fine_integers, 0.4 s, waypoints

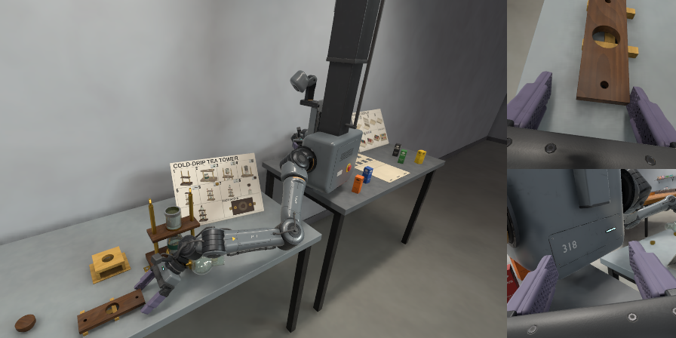R 227 -136 225, -71 70 10, 70 71 4, 81. L 74 962 27, 18 77 -61, 97 -23 0, 86. Base. Camera -538 1163 757, 60 -67 -42, -73 -68 5
22715,-13604,22451,-5425,-14043,-6562,8101,7407,96170,2652,-19001,-14969,-9283,8580,0,0,0

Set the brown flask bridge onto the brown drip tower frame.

22731,-13588,22448,-5423,-14044,-6563,8101,8879,96268,2542,-18649,-15280,-9108,8280,-1,2,0
